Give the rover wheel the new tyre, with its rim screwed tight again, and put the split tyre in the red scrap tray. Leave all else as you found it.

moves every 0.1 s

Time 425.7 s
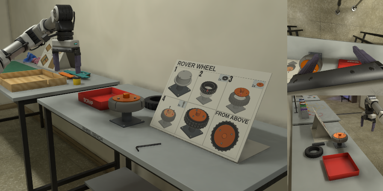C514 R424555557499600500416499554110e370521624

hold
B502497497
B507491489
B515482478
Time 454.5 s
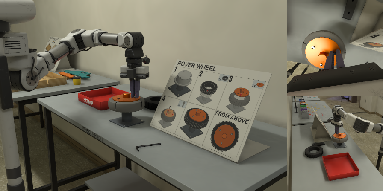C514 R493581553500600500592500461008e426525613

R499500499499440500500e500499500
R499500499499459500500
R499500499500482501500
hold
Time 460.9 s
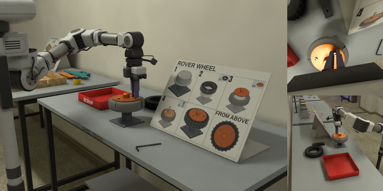C514 R493581553501600500561500421008e426525613

R498500499499443501500
R499500499499443501500e502504500
R499500499499442501500e502503500
R499500499499442500500
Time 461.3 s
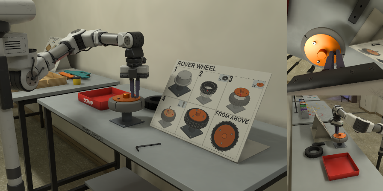C514 R493581553500600500600500492008e426525613

R499500499500444500500
R500500499500461500500
R500500499499483500500
hold
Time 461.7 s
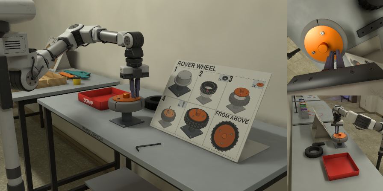C514 R493581553500600500593500537008e425520611

hold
R500500499500500501514
R500500499500500501511
R500500499500501500500
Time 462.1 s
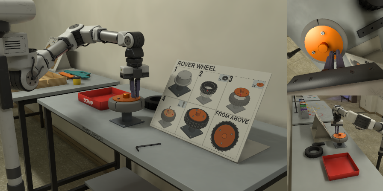C514 R493581553499600500593500538008e425520611

hold
hold
hold
R500499500500501500500
R500496500500519500500e502509503
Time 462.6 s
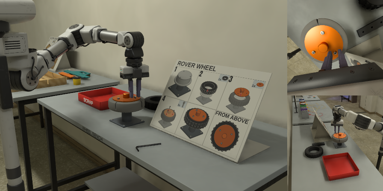C514 R493581552500600500593500536019e425520611

R500493500500542500500e504515505
R499493498500555500500e506519505
R498495495501559500500
R496498492501559500500
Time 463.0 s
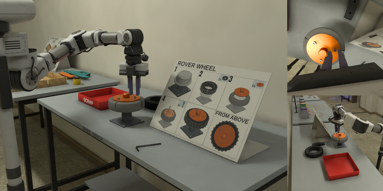C514 R492578551500600500590500457019e427527613

R496499491500559500500
R495500491500559500500
R493500492501559500500
R492500493501559500500
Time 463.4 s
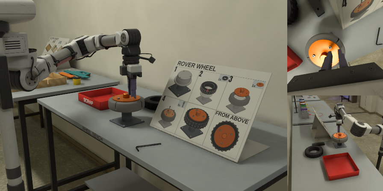C514 R490578548500600500527500404019e430533613

R492500494500559500500e500503501
R491500494500559500500
R490500496501559500500e496498502
R490501497500559500500e496500502
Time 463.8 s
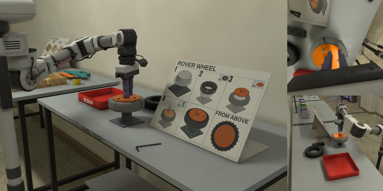C514 R486578546500600500454500411019e430534614

R490500499500559500500e495498502
R490500500500559500500e494499503
R489500501501559500500e495503504
R489500502501559500500e492498504
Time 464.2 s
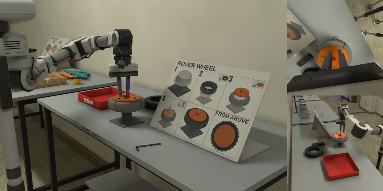C514 R482578545500600500403500476019e427534615

R490500503500559500500e492501505
R491500505501559500500e490498505
R492500506501559500500e491503506
R492500507501559501500e490496504
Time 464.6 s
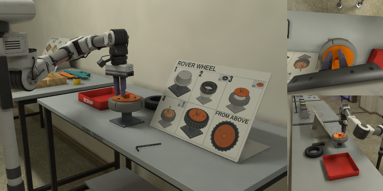C514 R478578548501600500425500566019e424534617

R493501508501559501500e492503505
R495503506501559500500e492500504
R497506504500559500500e496506503
R498508502500559500500e501513502
